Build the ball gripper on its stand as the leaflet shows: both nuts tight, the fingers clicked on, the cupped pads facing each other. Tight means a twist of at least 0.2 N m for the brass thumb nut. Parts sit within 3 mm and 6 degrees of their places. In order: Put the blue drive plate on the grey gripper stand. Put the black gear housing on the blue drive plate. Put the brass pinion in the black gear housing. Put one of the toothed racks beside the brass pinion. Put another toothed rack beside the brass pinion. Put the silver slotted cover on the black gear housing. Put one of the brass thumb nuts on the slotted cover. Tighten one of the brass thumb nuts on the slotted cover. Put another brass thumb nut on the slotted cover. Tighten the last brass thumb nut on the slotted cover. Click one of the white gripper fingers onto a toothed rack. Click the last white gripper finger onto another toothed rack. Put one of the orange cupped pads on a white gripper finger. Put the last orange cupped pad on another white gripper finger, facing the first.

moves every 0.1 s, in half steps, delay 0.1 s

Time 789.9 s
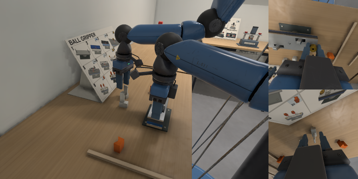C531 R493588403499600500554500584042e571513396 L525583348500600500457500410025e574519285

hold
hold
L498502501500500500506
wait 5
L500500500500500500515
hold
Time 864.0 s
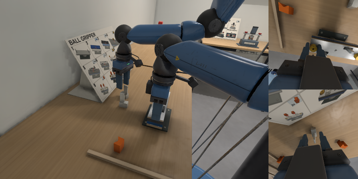C531 R493588403499600500554500584042e571513396 L525584347500600498530502595026e573519285

L500500500500500500497
hold
L500500500500500500497
L500500500500500500497
L500500500500500500497
L500500500500500500497
L500500500500500500497
L500500500500500500497
L500500500500500500497
L500500500500500500497
L500500500500512500497
L500500500500544500497
L502500499500568500500
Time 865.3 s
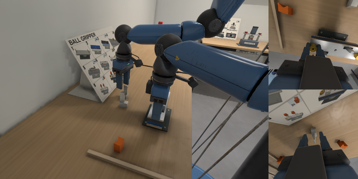C531 R493588403499600500554500584042e571513396 L525584347500600498538502593025e573519285

L502500499500578500500
L500500500499578498500
L500500500497560499500
L500500500498538501500
L500500500500530500500
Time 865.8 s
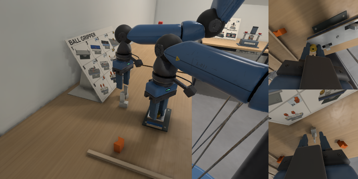C531 R493588403499600500554500584042e571513396 L525584347499600498585501553025e574519284

L500500500500528500500
L502498499500534500500
L502498499500554500500
L500500500499572498500
L501500502499578498500
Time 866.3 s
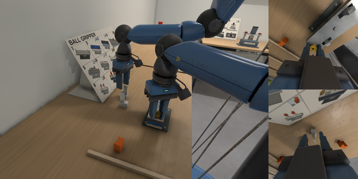C531 R493588403500600500554500584042e571513396 L525584347499600499599501515025e574519284

L500500500500578500500
L500498500500578500500
L500498500500570500500
L500500500500550500500
L499500498500534500500
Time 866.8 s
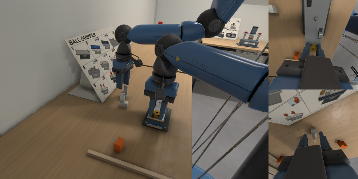C531 R493588403500600500554500584042e571513396 L525584347499600499586500449026e574519284

L500500500499528498500
L500500500499528498500
L500500500500544500500
L500500500500564500500
L502500499499576498500
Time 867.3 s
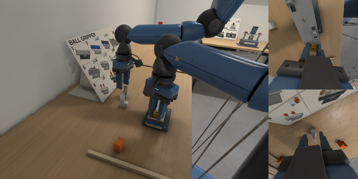C531 R493588403500600500554500584042e571513396 L524584347499600499562500422025e574519285

L500500500499578498500
L500500500500476500500
hold
hold
hold
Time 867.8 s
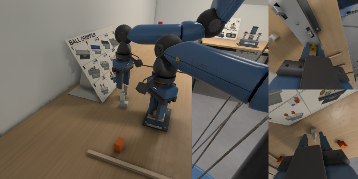C531 R493588403499600500554500584042e571513396 L524584347499600499553500415025e574519285

hold
L500500500500500500515
hold
hold
hold
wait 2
